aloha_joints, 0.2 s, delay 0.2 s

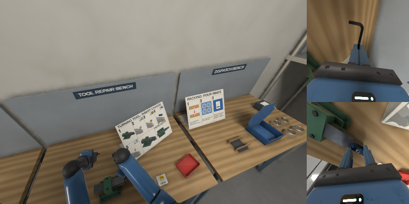R joints -51 23 83 0 -106 166, 387 165 92, 0 0 -100, 91 -42 0, 34. L joints 33 -8 119 18 -72 -115, 478 394 136, 68 8 -73, 72 9 68, 6. Torso joints 771. Base. Camera 117 4 860, 79 4 -62, 5 -100 0
[0.575, -0.145, 2.081, 0.319, -1.250, -2.010, 0.06, -0.892, 0.393, 1.456, 0.002, -1.848, 2.895, 0.36, 0.771, 0.000, 0.000, 0.000]

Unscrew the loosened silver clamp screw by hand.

[0.574, -0.146, 2.082, 0.319, -1.250, -2.010, 0.00, -0.892, 0.392, 1.458, 0.002, -1.847, 2.895, 0.23, 0.771, 0.000, 0.000, 0.000]
